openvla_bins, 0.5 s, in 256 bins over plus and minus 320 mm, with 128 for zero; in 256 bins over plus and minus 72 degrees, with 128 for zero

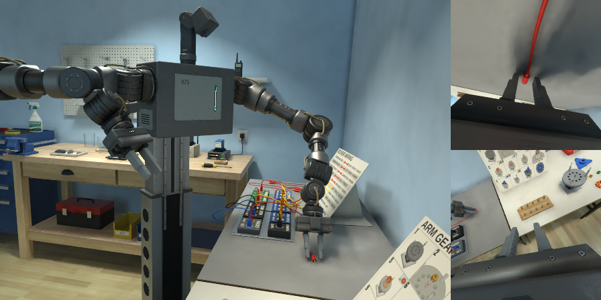R -177 52 759, 61 77 -19, -44 13 -89, 32. L 287 340 1030, -8 92 -38, 100 5 -8, 29. Base. Camera 513, 3 -99 -16

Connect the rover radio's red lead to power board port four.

128 128 128 128 128 128 75 128 128 128 128 128 128 1 128 128 128
